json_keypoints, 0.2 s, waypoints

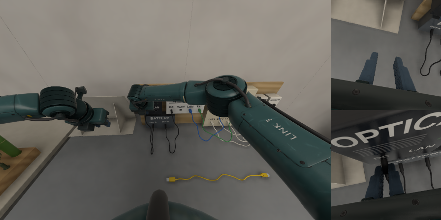R 613 85 947, 54 -1 -84, -1 -100 1, 11. L 458 238 1010, 52 0 -85, 0 -100 0, 30. Base. Camera 114 -5 1329, 80 -4 -60, -5 -100 0
{"right": {"points": [548.0, 86.5, 1048.4, 613.0, 100.9, 947.4, 612.7, 70.0, 947.6]}, "left": {"points": [394.8, 238.0, 1111.7, 457.8, 213.2, 1009.5, 457.7, 263.0, 1009.5]}, "base": [0.0, 0.0, 0.000]}

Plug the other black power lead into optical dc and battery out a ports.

{"right": {"points": [555.0, 84.2, 1046.5, 622.6, 94.1, 947.3, 622.4, 73.7, 947.3]}, "left": {"points": [396.7, 238.5, 1110.7, 459.4, 213.5, 1008.4, 459.3, 263.4, 1008.3]}, "base": [0.1, 0.0, 0.000]}
